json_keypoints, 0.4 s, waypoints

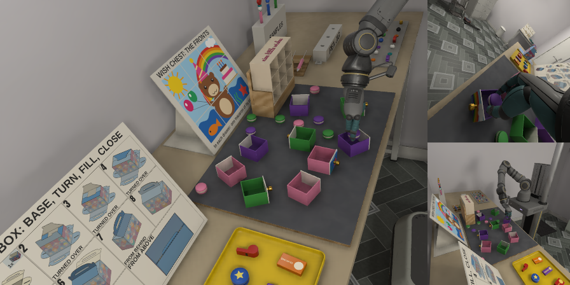R 380 158 58, 0 0 -100, 7 100 0, 15, tips 13 21 104, 13 58 105, 5 37 54. Base. Camera 311 948 677, 41 -68 -61, -91 -38 -19
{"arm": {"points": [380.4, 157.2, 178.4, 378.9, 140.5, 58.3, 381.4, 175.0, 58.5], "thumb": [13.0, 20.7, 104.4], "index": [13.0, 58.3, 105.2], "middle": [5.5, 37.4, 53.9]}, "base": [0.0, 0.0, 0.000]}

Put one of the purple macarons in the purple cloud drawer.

{"arm": {"points": [381.0, 157.7, 167.3, 380.1, 148.2, 47.2, 381.6, 168.1, 47.3], "thumb": [13.7, 27.5, 103.2], "index": [13.8, 51.8, 103.9], "middle": [5.5, 37.5, 53.8]}}
